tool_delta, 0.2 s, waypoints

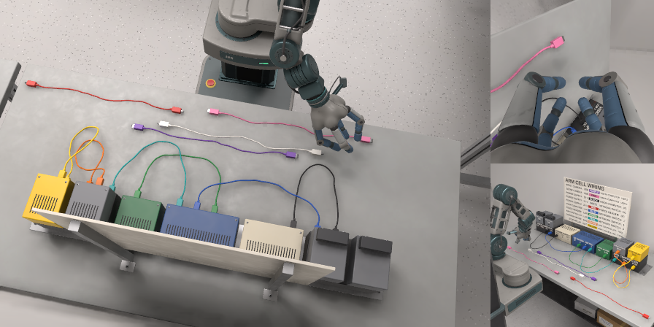R 299 1149 478, 56 70 -43, -1 -52 -86, 40, tips 0 -29 158, 30 0 158, 0 29 158, -29 0 158. Base. Camera 1248, 1 94 34, 100 -1 0

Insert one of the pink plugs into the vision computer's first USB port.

R515474499509511488499t500500500i500500500m500500500r500500500 B500500500
